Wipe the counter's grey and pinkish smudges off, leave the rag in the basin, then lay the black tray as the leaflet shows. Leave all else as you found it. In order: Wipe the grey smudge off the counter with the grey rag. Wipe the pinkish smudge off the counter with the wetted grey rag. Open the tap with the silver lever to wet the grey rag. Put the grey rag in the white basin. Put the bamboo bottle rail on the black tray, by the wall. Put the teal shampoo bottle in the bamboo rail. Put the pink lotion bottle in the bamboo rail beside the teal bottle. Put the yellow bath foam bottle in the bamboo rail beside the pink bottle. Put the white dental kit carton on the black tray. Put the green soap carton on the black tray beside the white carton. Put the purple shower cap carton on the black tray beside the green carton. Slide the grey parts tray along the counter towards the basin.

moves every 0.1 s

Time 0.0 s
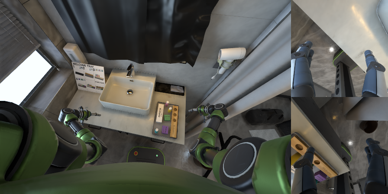C560 R607728335500600500578500437126t500425646i512574647m488574647e566652261 L377728328497600505587500550126t500575645i512426647m488426647e429654263

R500499499t500501500i500499500m500499500 L500499499
R493500499502496500500t500505500i500495500m500495500
R483501499504490499500
R468502498507482498500t500504500i500496500m500496500 L500500499
R456501498510475497500t500504500i500496500m500496500
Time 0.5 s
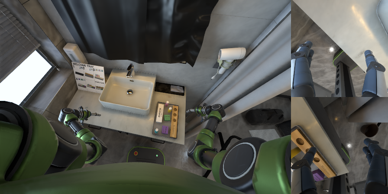C560 R600728335501600506586502448120t500431646i512568647m488568647e563653258 L377728328497600504587500550126t500575645i512426647m488426647e428654263

R446500498511469497500t500504500i500496500m500496500
R440500498512466496500t500504500i500496500m500496500
R436500498511464495500t500504500i500496500m500496500
R433500497510464493500t500504500i500496500m500496500
R430500496509463492500t500504499i500497499m500497499
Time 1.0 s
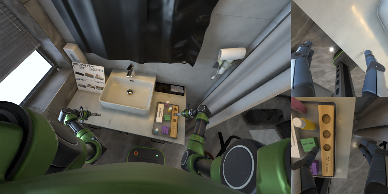C560 R573728335502597523600498498106t500438646i512561647m488561647e553655248 L377728328497600504587500550126t500575645i512426647m488426647e429654263

R428500495508463492500t500504499i500497499m500497499
R426501494507463491500t500504500i500496500m500496500
R425503493506464490500t500506500i500495500m500495500
R424505491505464489500t500506500i500495500m500495500
R424507490503464489500t500505500i500495500m500495500
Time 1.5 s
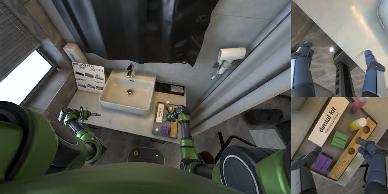C560 R541729333502594533584481550092t500445645i512555646m488555646e550655239 L377728328497600504587500550126t500575645i512426647m488426647e429654263

R424510490502464488500t500505500i500495500m500495500
R425512490500464487500t500506500i500495500m500495500
R431515489499465486500t500505500i500495500m500495500
R439517490498466485500t500505500i500495500m500495500
R454518491498469486500t500505500i500495500m500495500
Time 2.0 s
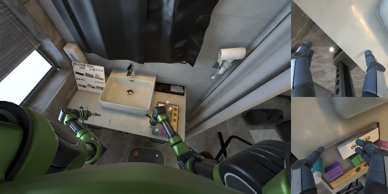C560 R511736329505594534541467585077t500453645i512547646m488547646e549655247 L377728328497600504587500550126t500575645i512426647m488426647e429654263

R470518494498474488500t500505500i500495500m500495500
R485520496498482492500t500505500i500495500m500495500
R494523498t500505500i500495500m500495500
R499520499t500505500i500495500m500495500
R501512499t500505500i500495500m500495500
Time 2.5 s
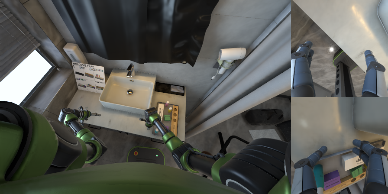C560 R505745327507594534520466592063t500460645i512540646m488540646e544654255 L377728328497600504587500550126t500575645i512426647m488426647e429654263

R501504499t500505500i500495500m500495500
Rt500505500i500495500m500495500
Rt500505500i500495500m500495500
Rt500505500i500495500m500495500
Rt500505500i500495500m500495500
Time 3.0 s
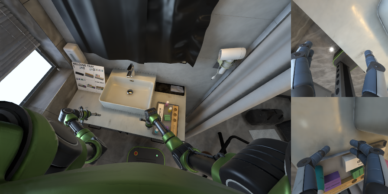C560 R505745327507594533520466592048t500468645i512533647m488533647e544654255 L377728328497600504587500550126t500575645i512426647m488426647e429654263

Rt500505500i500495500m500495500
R502499499t500505500i500495500m500495500
Rt500505500i500495500m500495500
Rt500505500i500495500m500495500
Rt500505500i500495500m500495500
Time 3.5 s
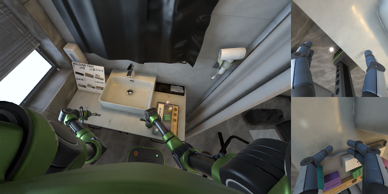C560 R505745327507594533520466592033t500475645i512526647m488526647e544654255 L377728328497600504587500550126t500575645i512426647m488426647e429654263

Rt500505500i500495500m500495500
Rt500505500i500495500m500495500
Rt500505500i500495500m500495500
Rt500505500i500495500m500495500
Rt500505500i500495500m500495500
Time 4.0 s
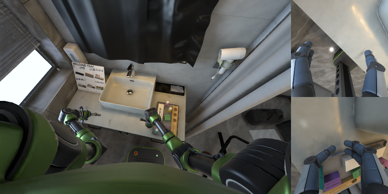C560 R505745327507594533520466592019t500483645i512519647m488519647e544654255 L377728328497600504587500550126t500575645i512426647m488426647e429654263

Rt500505500i500495500m500495500
Rt500505500i500495500m500495500
Rt500504500i500495500m500495500
Ri500495500m500495500
Rt500503499i500498499m500498499
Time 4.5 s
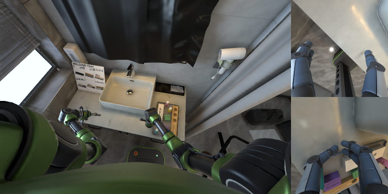C560 R505745327507594533520466592005t500489645i512512647m488512647e544654255 L377728328497600504587500550126t500575645i512426647m488426647e429654263

Rt500501500i500497500m500497500
R500501499t500505498i500497499m500497499
R500503499t500509496i500493497m500493497
R501505499t500499500i500500501m500500501
R501505499t500495502
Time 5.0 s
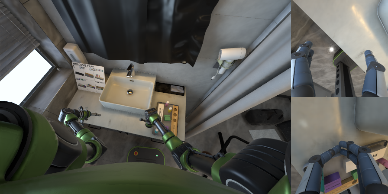C560 R505747327507594534520466592000t500493643i512508646m488508646e543654256 L377728328497600504587500550126t500575645i512426647m488426647e429654263

R501505499
R501505499i500501500m500501500
R501505499
R501505499
R501505499
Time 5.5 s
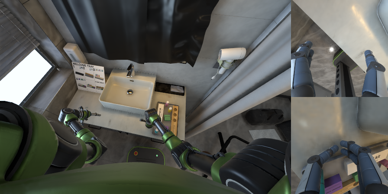C560 R505749327507594533520466592003t500489645i512510646m488510646e543653257 L377728328497600504587500550126t500575645i512426647m488426647e429654263

R500504499
hold
hold
R501500499
hold
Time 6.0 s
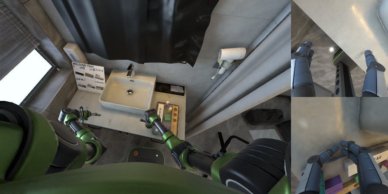C560 R505750327507594533520466592003t500489645i512510646m488510646e543653257 L377728328497600504587500550126t500575645i512426647m488426647e429654263

hold
R507499498500500499500
R513498497
R518498496
R520499494
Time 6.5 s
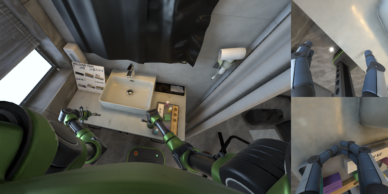C560 R509750326507594533519466592003t500489645i512510646m488510646e544654255 L377728328497600504587500550126t500575645i512426647m488426647e429654263

R522500494
R524500494
R525500494
R525500494
R525500494
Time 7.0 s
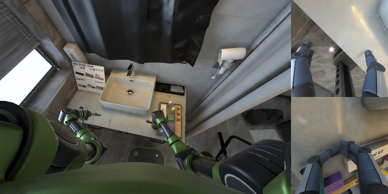C560 R519750324507594533520466592003t500489645i512510646m488509646e548654250 L377728328497600504587500550126t500575645i512426647m488426647e429654263

R524500494m500501501
R523500494500500500500
R522500494
R515500496
R509500498
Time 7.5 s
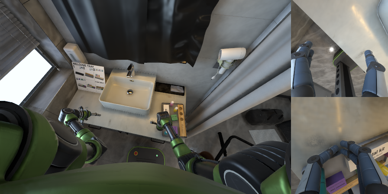C560 R527750322507594533519466592003t500489645i512510646m488509647e550655246 L377728328497600505587500550126t500575645i512426647m488426647e429654263

R503500499
hold
Rm500502501
hold
hold
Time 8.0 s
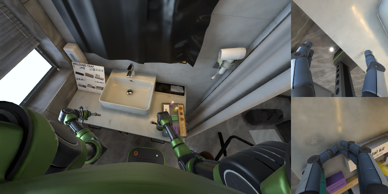C560 R527750322507594533519466592003t500489645i512510646m488509647e550655245 L377728328497600504587500550126t500575645i512426647m488426647e429654263

hold
hold
Rm500502501
R501499500t500496500i500504500m500507501 L503498500501501500500t500496500i500504500m500504500
R498492500t500487500i500513500m500517500 L513496504505504501500t500488500i500512500m500512500
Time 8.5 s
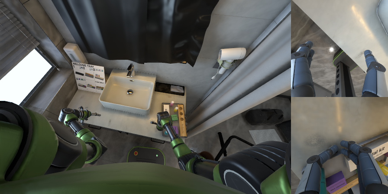C560 R527749322508594533519466592007t500487645i512512646m488511647e550655245 L378728328497600505587500549126t500572646i512429647m488429647e429654263

R495483501t500480500i500520500m500524499 L527494510510509502500t500488500i500512500m500512500
R491472502501497500500t500475500i500525500m500533498 L543490516515515504500t500489500i500511500m500511500
R492466503501493499500m500519500 L554486521519520505500t500489500i500511500m500511500
R501460506502486497500m500508500 L562482523522524506500t500489500i500511500m500511500
R513458510502481496500 L566480525523526507500t500489500i500511500m500511500
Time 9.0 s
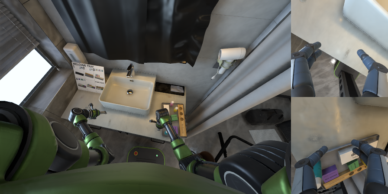C560 R525736324506593535509464593062t500460645i512538646m488541646e550655243 L398723337495595530597497524088t500553646i512448647m488448647e440655254

R528462513502478494500m500498500 L569478525523527508500t500489500i500511500m500511500
R540468516501479493500 L569477524522527510500t500489500i500511500m500511500
R548476516501481493500 L569475523522527511500t500489500i500511500m500511500
R551481516501483493500 L569474522522526512500t500489500i500512500m500512500
R552485515501486493500 L569473521521526513500t500488500i500512500m500512500
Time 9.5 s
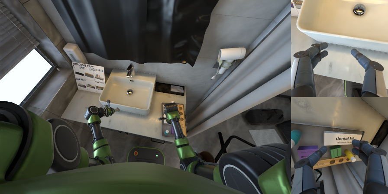C560 R543724331503592538478463590062t500460645i512538646m488539646e551655241 L428712348499580560598512485055t500537646i512465647m488465647e447654241

R550488514500487493500 L568472520521525514500t500488500i500512500m500512500
R545490513500489494500 L563472519519524514500t500497499i500503499m500503499
R539493511500491495500 L556475516518521513500t500488497i500510498m500510498
R531495508501494496500 L545479513514517511500t500497500i500502500m500502500
R524497506501495496500 L534484509511512508500t500489497i500508498m500508498
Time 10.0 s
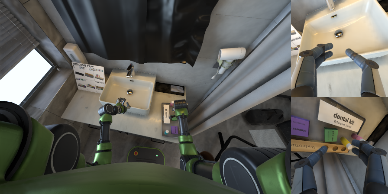C560 R561721337503592539462465586062t500460645i512539646m488539646e550655244 L453701356507563578585538462032t500524645i512475646m488475646e443653234

R514497503 L521489505507507505500t500500501i500501501m500501501
Lt500494498i500505499m500505499
R501499500 Lt500503502i500499501m500499501
hold
hold
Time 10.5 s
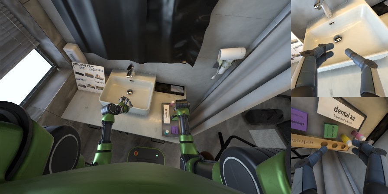C560 R563720337504592539460466585062t500460645i512539646m488539646e550655245 L457699358508559580582542461028t500523645i512478646m488478646e441653233

hold
Lt500501500
hold
R499499499
hold
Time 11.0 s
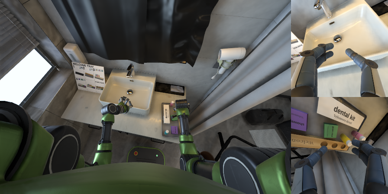C560 R563720337505592539460466585062t500460645i512539646m488539646e550655245 L457699358508559580582542461030t500524646i512477646m488477646e441653233

hold
hold
B501500501
B507499508
B519497522
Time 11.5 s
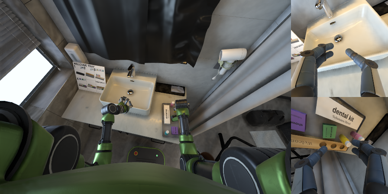C560 R563720338505592540460465585062t500460645i512539646m488539646e550655245 L457699358508559580582542461030t500524646i512477646m488477646e441653235

B533495537
B544495548
L501503506 B550494555
B551494558
R499500500 B548494555
